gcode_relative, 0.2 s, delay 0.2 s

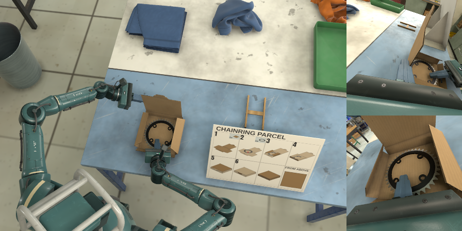R 483 16 17, 75 42 -51, 38 -91 -18, 0. L 613 117 137, 32 -82 -47, -93 -37 0, 0. Base. Camera 88 -315 1455, 35 20 -92, 39 -92 -5

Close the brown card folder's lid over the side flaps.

T1 G91 G1 X0.0 Y0.0 Z0.0 A0.0 B0.0 C0.0 S0.1
T2 G91 G1 X-7.9 Y-5.1 Z-5.0 A-0.2 B0.0 C-0.2 S38.5
